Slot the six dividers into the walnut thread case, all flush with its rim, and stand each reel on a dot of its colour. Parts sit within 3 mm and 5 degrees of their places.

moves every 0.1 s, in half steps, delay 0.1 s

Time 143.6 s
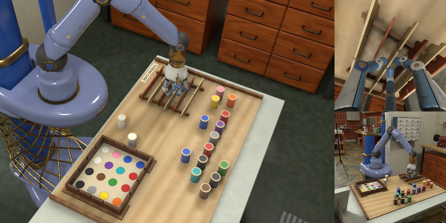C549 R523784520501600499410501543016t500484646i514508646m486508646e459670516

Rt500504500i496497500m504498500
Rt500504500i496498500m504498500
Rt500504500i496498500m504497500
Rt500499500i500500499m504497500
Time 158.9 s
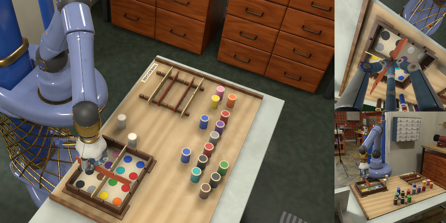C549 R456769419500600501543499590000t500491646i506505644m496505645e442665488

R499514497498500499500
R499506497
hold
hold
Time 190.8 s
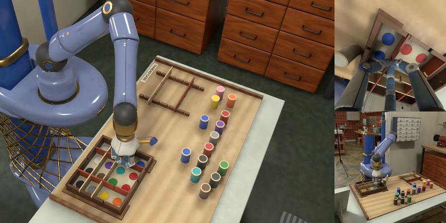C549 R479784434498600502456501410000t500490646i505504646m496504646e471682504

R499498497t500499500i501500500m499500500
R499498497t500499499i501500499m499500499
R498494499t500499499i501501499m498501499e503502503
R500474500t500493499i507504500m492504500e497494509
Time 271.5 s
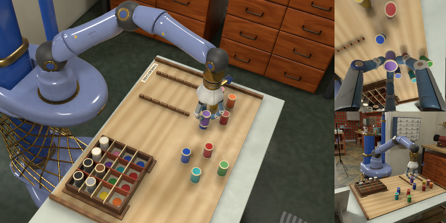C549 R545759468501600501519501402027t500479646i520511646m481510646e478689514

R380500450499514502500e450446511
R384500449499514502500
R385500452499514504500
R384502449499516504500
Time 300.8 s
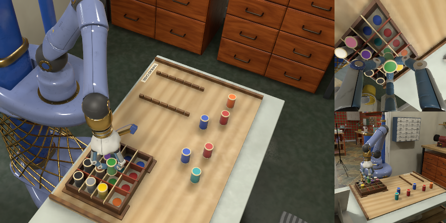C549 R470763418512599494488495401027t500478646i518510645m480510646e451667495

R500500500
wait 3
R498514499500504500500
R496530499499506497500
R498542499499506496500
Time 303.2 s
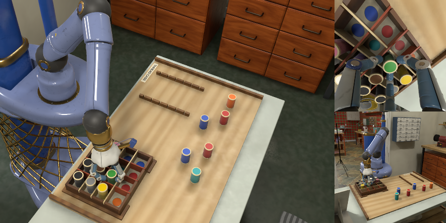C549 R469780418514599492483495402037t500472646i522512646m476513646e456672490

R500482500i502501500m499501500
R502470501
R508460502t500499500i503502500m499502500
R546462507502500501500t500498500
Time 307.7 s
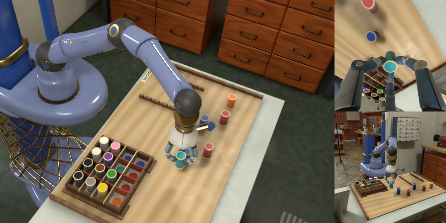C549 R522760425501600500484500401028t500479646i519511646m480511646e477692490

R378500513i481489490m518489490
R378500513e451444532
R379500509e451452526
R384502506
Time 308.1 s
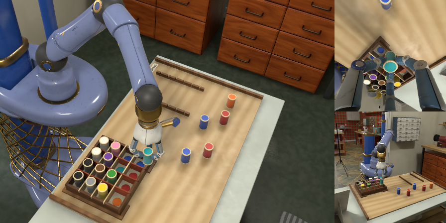C549 R495760428502600500484500401027t500479646i519511646m480511645e466677499

R396506504
R427512503
R459514503
R482512503
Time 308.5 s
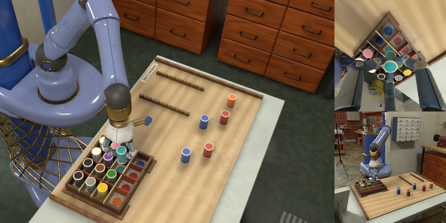C549 R476762429501600500484500401027t500479646i519511646m480511645e456669502

R495508503t500510496i487492494m513494495
R499506502
hold
Rm513493494
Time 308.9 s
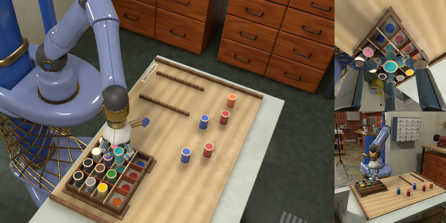C549 R475763429500600500484500401028t500479646i519511646m480511646e455668502

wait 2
R501514503i487493494m512493494
R503530503
R503542503
R502548501499500502500
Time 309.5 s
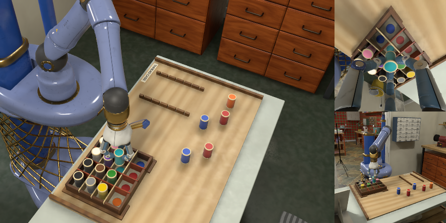C549 R475767430500600500484500401028t500479646i519511646m480511646e457669501

R500546500i486492494m513493494
R500538500t500512495i484491492m515492493
R500526500t500513494i482490491m516491492
R499518502t500511495i486492493m513493493
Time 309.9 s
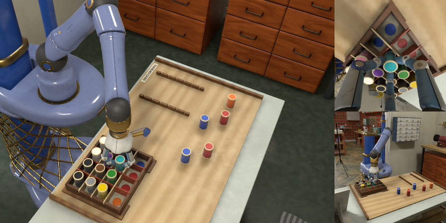C549 R475777430499600500484500401028t500479646i519511646m480511646e461673499

R499510502t500504499i495497498m505498498
R499504502t500499500i501500500m499500500
Rt500498500i501501500m499501500
R502502501t500498500i502501500m499501500
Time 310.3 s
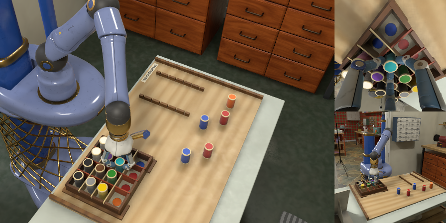C549 R475779430499600500484500401030t500478646i520511646m479512646e461674498

Rt500498500i502501500m498501500
Rt500495500i505502500m496502500
Rt500495500i504502500m496502500
Rt500496500i503502500
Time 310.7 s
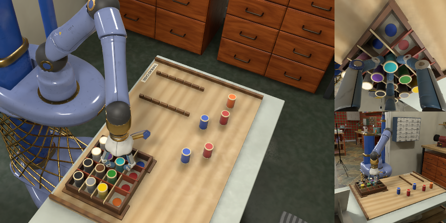C549 R475779430499600500484500401036t500475646i523513646m477513646e462674498

R500498500t500498500e503502503
R499490497e501500504
R499482497e496496505
R499472497
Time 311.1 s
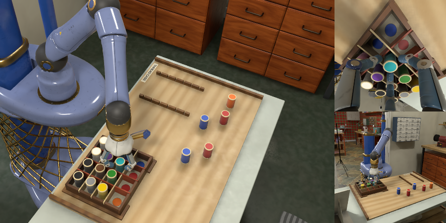C549 R475779430499600500484500401043t500471646i526515646m474515646e462674498

R506464500
R545462511
R590468521
R615482527
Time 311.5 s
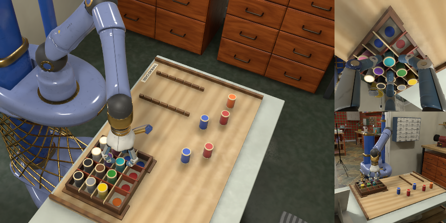C549 R479771431500600500484500401043t500471646i526515646m474515646e460672501

R621494529501500498500
R625500535
R623502536e549548512
R620504533
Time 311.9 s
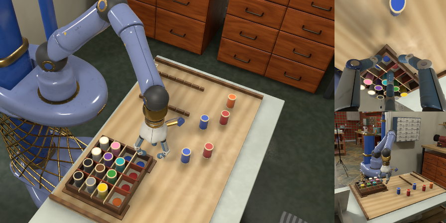C549 R506769437499600500484500401043t500471646i526515646m474515646e469679504

R611506528
R580512520
R547518511
R522516503
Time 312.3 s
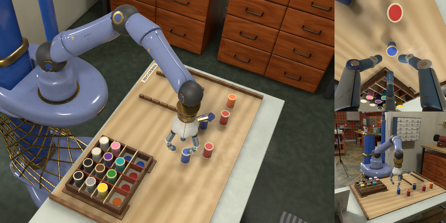C549 R528770443499600500484500401043t500471646i526515646m474515646e478690504

R508512501
R501506498
hold
hold
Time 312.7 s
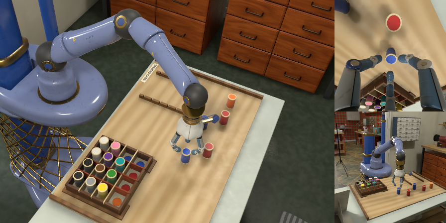C549 R531773444500600500484500401043t500471646i526515646m474515646e480692503

hold
R501512496
R502524494
R501528496
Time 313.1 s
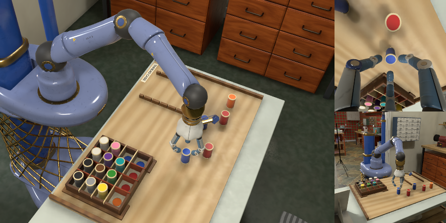C549 R532774443500600500484500401043t500471646i526515646m474515646e480693503

R500526500t500502500i498499500m501499500
R499520502t500504500i496498500m506497500
R499512502t500504500m505497500
Rt500504500i496498500
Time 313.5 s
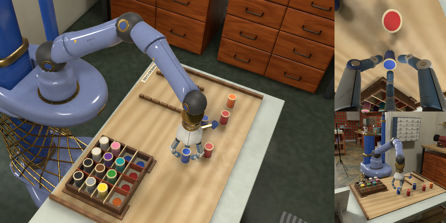C549 R532780443500600500484500401039t500473646i524514646m476514646e481695502

Rt500504500i496498500m503498500
R500500500t500499500i500499500m500501500
Rt500509496i488493494m513493494
Rt500519491i476486486m524486486
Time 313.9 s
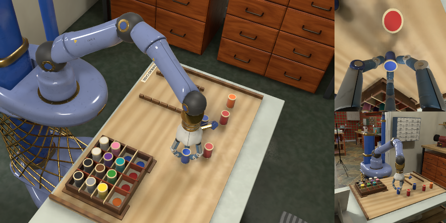C549 R532780443500600500484500401032t500476646i521512647m479512646e481695503

Rt500525487i470483480m530483480
hold
Rt500523488i472484481m528484481
R500496500i473485482m527484482
R500484500t500522489
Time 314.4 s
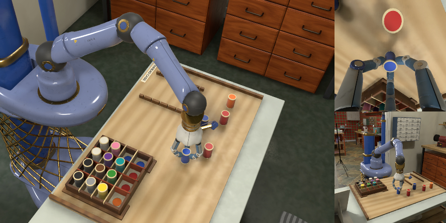C549 R532780443500600500484500401027t500478645i518510645m482511645e481695503

R500466500
R500436500
R492416499t500521489i474485483m526484483e482472505
R456422498e470456515
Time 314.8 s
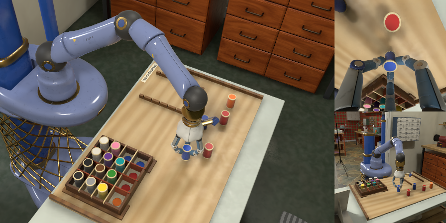C549 R532770443500600500484500401027t500478645i518511645m482511645e478690503

R422440495
R399466494
R388488495
R383498497
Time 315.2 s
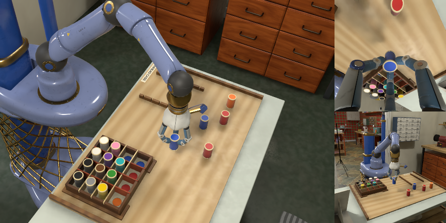C549 R517760442501600500484500401027t500478645i518511645m482511645e470680507

R382502495
R384506495e449460508
R398510496
R427512497
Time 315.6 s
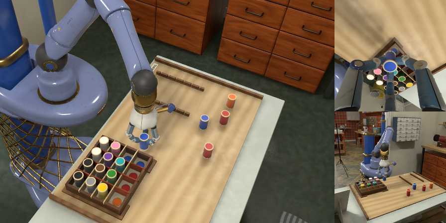C549 R492760441501600500484500401027t500478645i518511645m482511645e457669510

R456514498
R481512500
R494508500
hold
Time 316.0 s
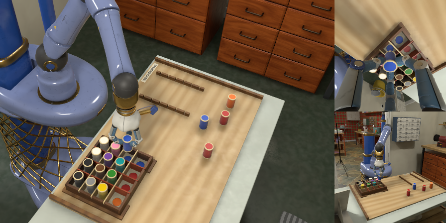C549 R481763441501600500484500401027t500478645i518511645m482511645e452666510

R500502500
hold
hold
hold
R500514500
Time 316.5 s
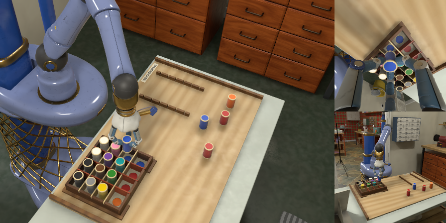C549 R481763441500600500484500401027t500478645i518511645m482511645e453666509

R500530500502500501500
R500542500
R499546502
R497544503
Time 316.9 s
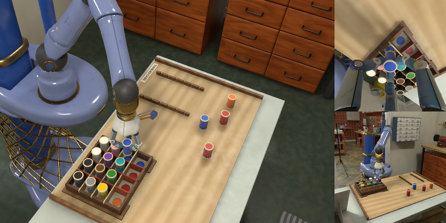C549 R481769441500600501484501401027t500478645i518511645m482511645e456668508

R499536502
R500526500
R500518500t500517492i480488488m521488488
R500512500t500506498i493496497m507496497
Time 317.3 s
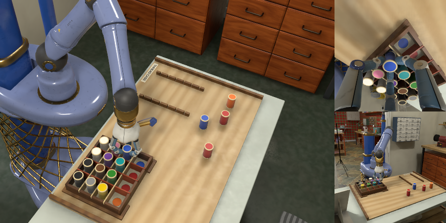C549 R481778442500600501484501401027t500478645i518511645m482511645e460671506

R502506501t500499500i500501500m499500500
Rt500499500i501501500m499500500
R500500500t500498500i501500500m499500500
Rt500498500i502500500m499501500
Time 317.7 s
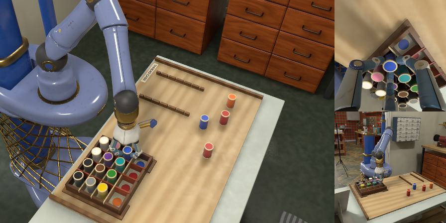C549 R481779442500600501484501401031t500476646i520512646m479512646e460671506

Rt500497500i503501500m498501500
hold
Rt500498500i503502500m497502500
Rt500498500
R500492500t500498501i502502501m497502501
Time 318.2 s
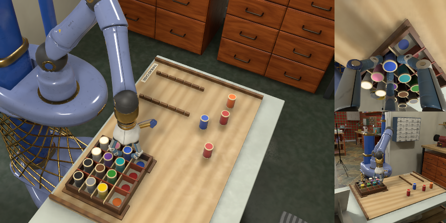C549 R481779442500600501484501401038t500472646i524513646m477513646e460671506

R500482500i502501501
R500472500
R505466504t500499500
R534464524500498500500e495494528
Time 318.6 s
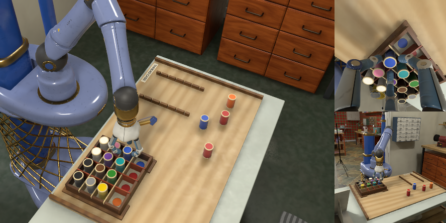C549 R481775442500600501484501401042t500471647i525514647m475515647e458670506

R566468549500496500500
R588482565499492497500
R595494569499488496500
R597498570499486496500
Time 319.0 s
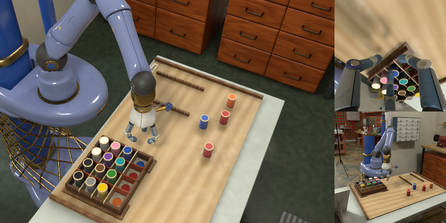C549 R496769453501600500489500401043t500470647i526514647m475515647e458669514

R598500572497484495500
R598500572498482493500e522522535
R597502570498482493500e525524532
R598502572499480491500e525526527
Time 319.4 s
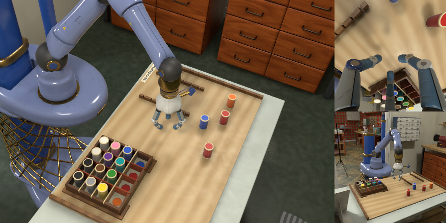C549 R518769468504600499501499400043t500470647i526514647m475515647e462673521

R596500572499478491500
R596500572499478491500
R599502570499480491500
R597502570499482491500
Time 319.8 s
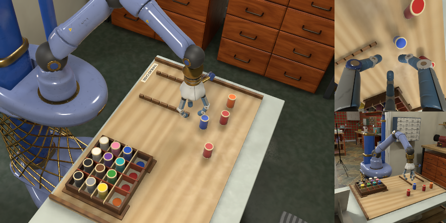C549 R540769484509600498517497402043t500470647i526514647m475515647e469680527

R600502569499482491500
R600500567501482492500
R603500565501484492500
R598502562500488494500
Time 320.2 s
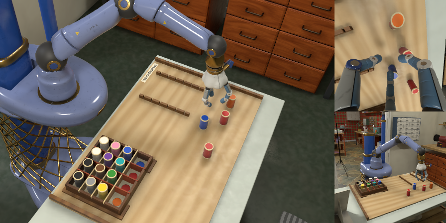C549 R562770499514599499530495405043t500470647i526514647m475515647e477690528

R589506557500492494500
R562510541501496496500
R537512523501498496500
R516510508
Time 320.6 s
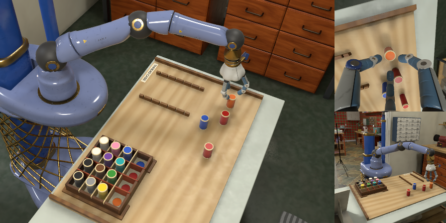C549 R578771510516599499535494406043t500470647i526514647m475515647e488708524

R506508502
hold
hold
hold
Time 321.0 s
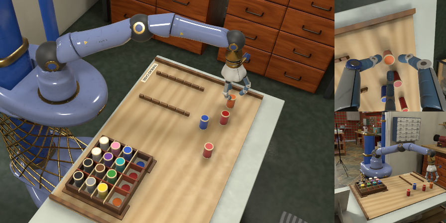C549 R580773511517599500535494406043t500470647i526514647m475515647e489710523

R500514500
R500526500
R500530500
R500526500t500503500i497499500m502499500
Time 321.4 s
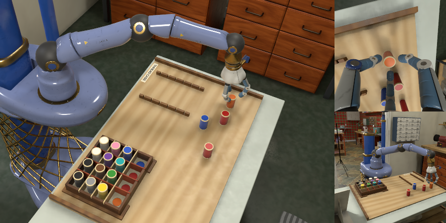C549 R580777511517599500535494406043t500470647i526514647m475515647e489711524

R500520500t500505500i496498500m504497500
R498512499t500505500i496498500m504497500
Rt500505500i496498500m504497500
R500500500t500501500i499500500m501500500
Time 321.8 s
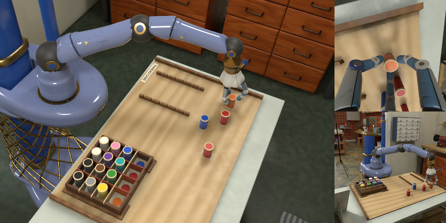C549 R580781511517599500535494406034t500475647i522513647m478512647e489712525

Rt500507497i491495496m510495496
R501500498t500515493i481489490m519489490
Rt500521490i474485484m526485484
Ri474485484m526485484
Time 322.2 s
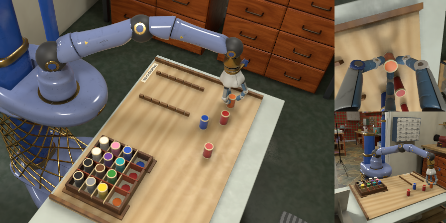C549 R580781511517599500535494406028t500478645i519511645m481511646e489712525

Rt500520490
Ri476485485m525486485
R500496500t500519491i476486486m524487486
R500482500
R500464500
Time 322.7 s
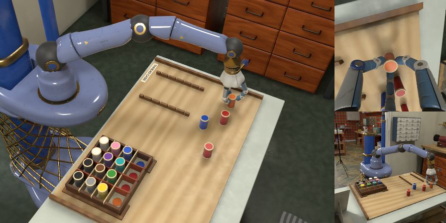C549 R580780511517599500535494406027t500478645i519511645m481510646e489712524

R498438499t500518491i477486486m523487486
R492420493
R467428466e480444504
R441446436e461418515
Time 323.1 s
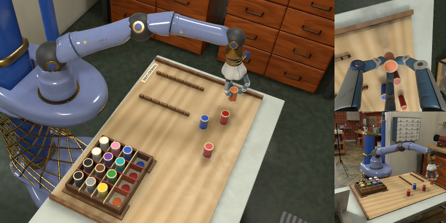C549 R579768510517598500535494406027t500478645i519511645m481510646e488708523

R425468421e453414510
R417488412501500503500e455428496
R415498407501500504500
R414502404
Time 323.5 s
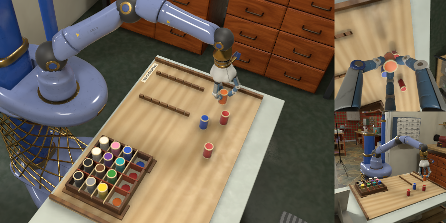C549 R564760494518598501535495406027t500478645i519511645m481510646e478690524

R415502407499500504500
R414502409498500506500
R413498406
R415496405499500504500e477474467
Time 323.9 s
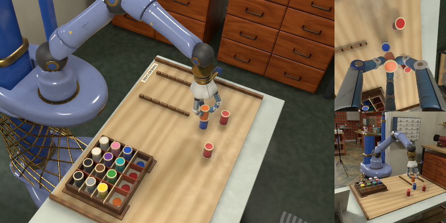C549 R545761474516599500535495406027t500478645i519511645m481510646e470680518

R415496405e482482467
R414500404501500504500
R411498405501500504500
R410498407499500504500
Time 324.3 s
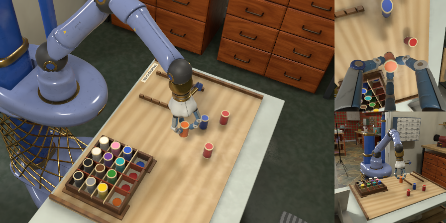C549 R524760451514599501535496407027t500478645i519511645m481510646e463673508

R412500410499500504500
R414500409499500504500
R416500411499500504500
R417500414e496506454
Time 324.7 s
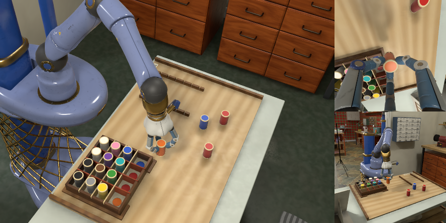C549 R504760431512599500536496407027t500478645i519511645m481510646e459672497

R416500411499502504500
R416500409
R420502411499500502500
R426506417
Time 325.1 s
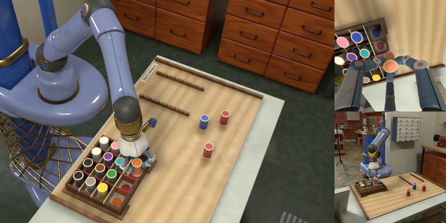C549 R488760414510599500535497406027t500478645i519511645m481510646e458674488

R447510443
R470512469
R490512486i478485487
R497510495
